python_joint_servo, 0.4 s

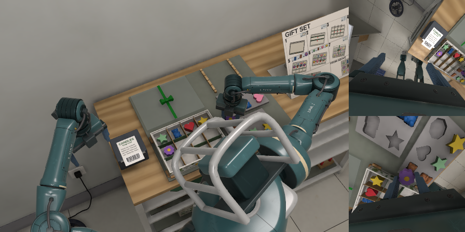R joints 86 83 -91 123 -94 86 105, 346 -359 943, 0 -1 -100, -91 -42 1, 41. L joints 116 32 -89 83 -69 107 -126, 477 158 1189, 0 0 -100, 0 -100 0, 110. Torso joints 404. Base. Camera -156 323 2147, 46 -36 -81, -69 -72 -7
right.servo_j([1.499, 1.455, -1.595, 2.153, -1.634, 1.505, 1.838])
right.gripper.move(0.041)
left.servo_j([2.031, 0.561, -1.555, 1.443, -1.206, 1.872, -2.199])
left.gripper.move(0.110)
torso.move(0.404)
base.move(0.000, 0.000, 0.000)

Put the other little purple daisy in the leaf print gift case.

right.servo_j([1.555, 1.199, -1.674, 2.113, -1.638, 1.477, 2.053])
right.gripper.move(0.031)
left.servo_j([2.033, 0.561, -1.554, 1.443, -1.205, 1.873, -2.198])
